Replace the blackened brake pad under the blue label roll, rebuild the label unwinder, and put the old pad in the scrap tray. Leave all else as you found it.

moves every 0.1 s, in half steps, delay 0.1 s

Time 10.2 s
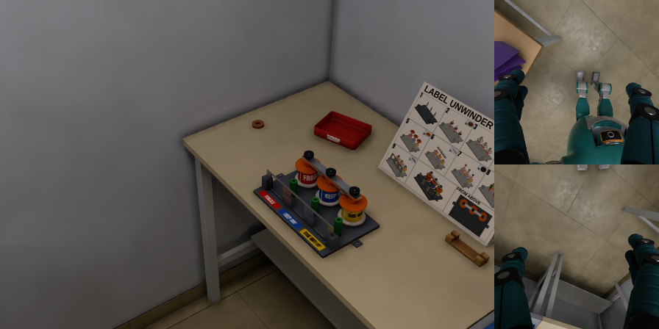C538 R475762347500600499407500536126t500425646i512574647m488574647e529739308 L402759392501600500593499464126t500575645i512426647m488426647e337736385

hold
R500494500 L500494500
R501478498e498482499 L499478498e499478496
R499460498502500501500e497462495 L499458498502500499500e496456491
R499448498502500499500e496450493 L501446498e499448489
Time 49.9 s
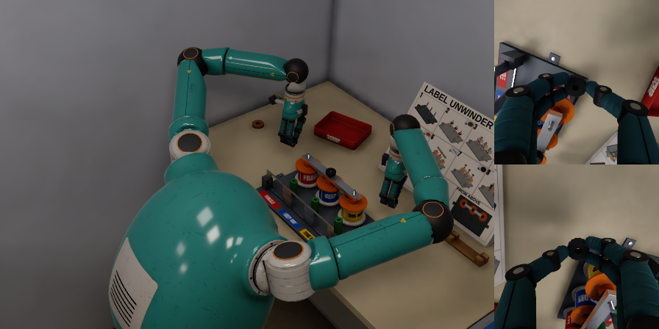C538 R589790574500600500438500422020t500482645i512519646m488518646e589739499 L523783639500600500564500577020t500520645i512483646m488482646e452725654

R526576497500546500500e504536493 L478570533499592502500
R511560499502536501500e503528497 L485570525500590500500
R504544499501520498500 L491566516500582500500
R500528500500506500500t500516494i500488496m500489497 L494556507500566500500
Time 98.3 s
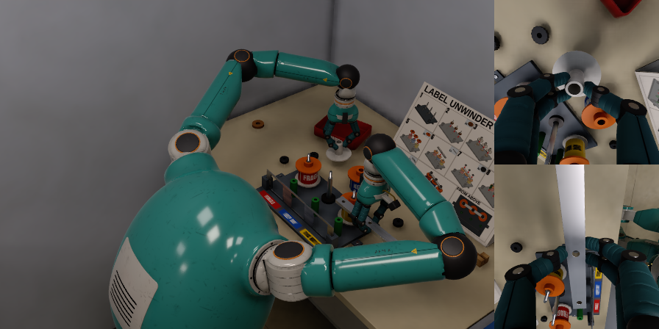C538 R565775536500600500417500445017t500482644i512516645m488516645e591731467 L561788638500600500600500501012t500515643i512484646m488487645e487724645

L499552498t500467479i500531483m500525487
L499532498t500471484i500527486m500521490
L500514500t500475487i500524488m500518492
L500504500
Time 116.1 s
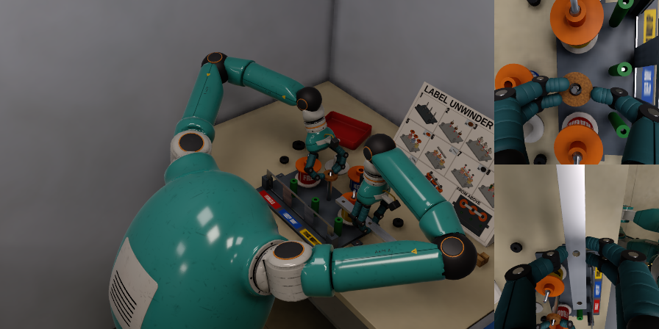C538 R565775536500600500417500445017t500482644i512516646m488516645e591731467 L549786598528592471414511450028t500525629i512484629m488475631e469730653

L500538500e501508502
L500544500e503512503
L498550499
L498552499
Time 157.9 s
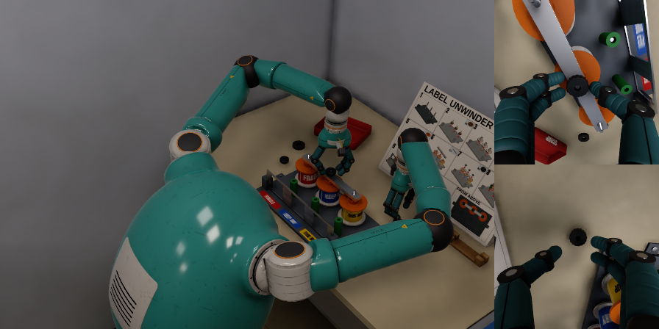C538 R594798574500600500427500432037t500472645i512526646m488526646e590744498 L549779597500600500402500479031t500525645i512477646m488478646e491727644

L500500500500382500500t500501501
L498498501500382500500i500499501m500499501
L499498502501382498500e492482498
L500502500500380500500m500499500
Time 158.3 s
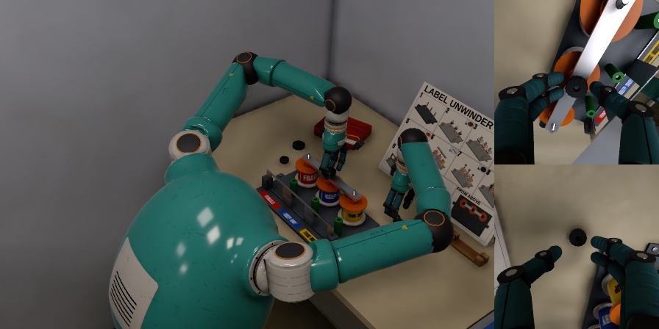C538 R594798574500600500427500432037t500472645i512526646m488526646e590745498 L549779597500600500455500411033t500526645i512476646m488476646e491724644

L501500498500382500500
L500500500500382500500e497484495
L499500502501382498500
L500498500501380498500e496478493
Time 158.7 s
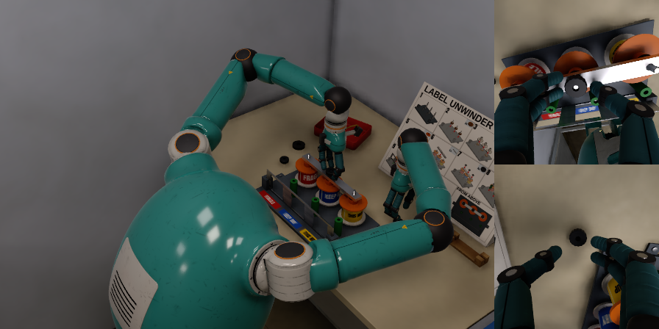C538 R594798574500600500427500432037t500472645i512526646m488526646e590745498 L549780597500600500540500408034t500526646i512475647m488475646e490721643

L498500499500380500500
L500500500500382500500
L500500500500380500500e498480491
L500500500500380500500
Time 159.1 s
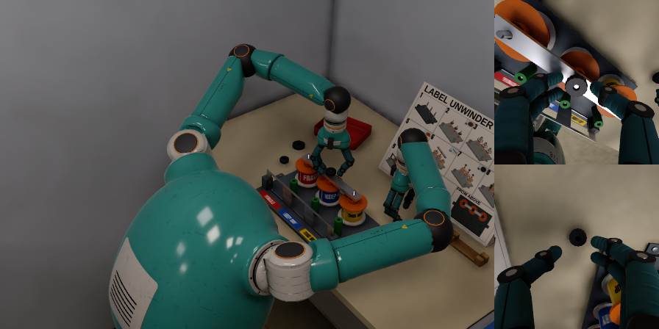C538 R594798574500600500427500432037t500472645i512526646m488526646e590744498 L549780597500600500596500474034t500526646i512475647m488475646e489717642

L500500500500382500500
L500500500500382500500e496480491
L500498500502382501500
L500500500502380501500t500498500i500503500m500501500
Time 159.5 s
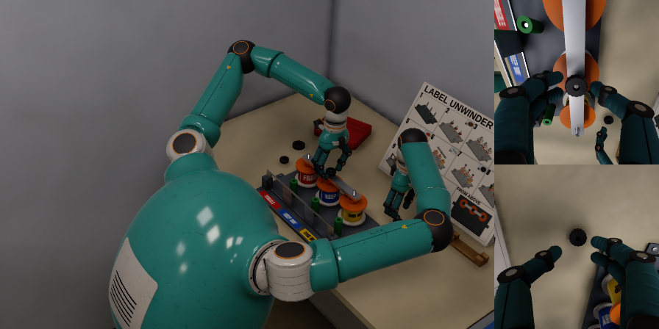C538 R594798574500600500427500432037t500472645i512526646m488526646e590745498 L549780597500600500581500558034t500526646i512475647m488475646e488712640

L500500500500380500500t500495500i500506500m500505500
L499500502501382498500t500495500e495476488
L499500502501382498500t500495500i500506500m500505500
L500500500500384500500t500496500m500505500
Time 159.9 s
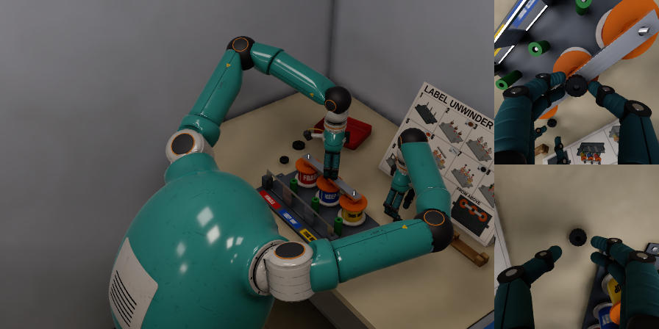C538 R594798574500600500427500432037t500472645i512526646m488526646e590744498 L549780598500600500506500600027t500522646i512479647m488478646e488708637

L500500500500452500500t500491497i500507497m500505498
L500500500500546500500t500480491i500515494m500513495
L500500500500602500500t500474487i500520491m500517492e502516509
L501498498499616502500t500482492i500514495m500511496
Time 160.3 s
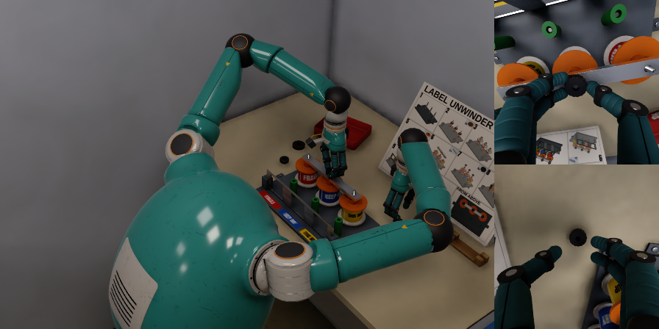C538 R594798574500600500427500432037t500472645i512526646m488526646e590744498 L549780598500600500476500597021t500520645i512482646m488482646e487707637

L501498498499620502500t500486494i500512495m500509497
L501498498498620499500t500483493i500514495m500511497e502516509
L501498498498620499500t500480491i500516494m500513495
L499498498500620500500t500478490i500518493m500515495
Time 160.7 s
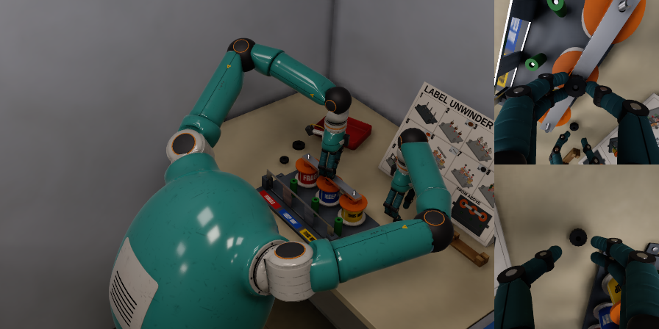C538 R594798574500600500427500432037t500472645i512526646m488526646e590744498 L549780598500600500559500581020t500519645i512482646m488482646e488711639

L498498499500620500500i500517493
L498498499500620500500t500479490m500514494e502516507
L498498499500620500500m500513495
L498498499500618500500
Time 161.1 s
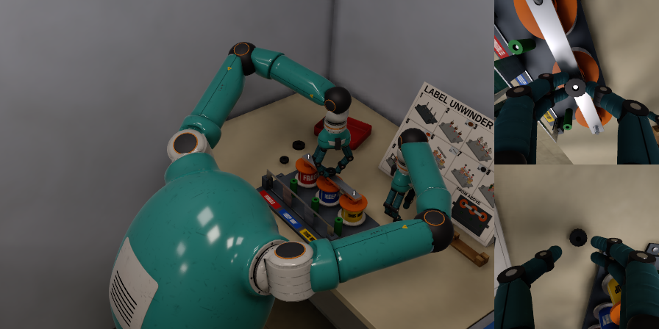C538 R594798574500600500427500432037t500472645i512526646m488526646e590744498 L549780597500600500600500504020t500519645i512482646m488483646e489715641

L500498500500618500500e503514505
L500498500500620500500
L499498502500618500500
L499498502500618500500
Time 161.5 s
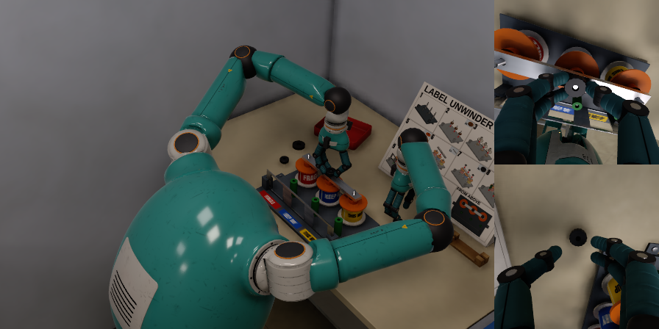C538 R594798574500600500427500432037t500472645i512526646m488526646e590744498 L549780597500600500566500425019t500519645i512482646m488482646e489719642

L499498502500620500500e504510501
L501498502500620500500
L501498502500618500500
L501498502500618500500
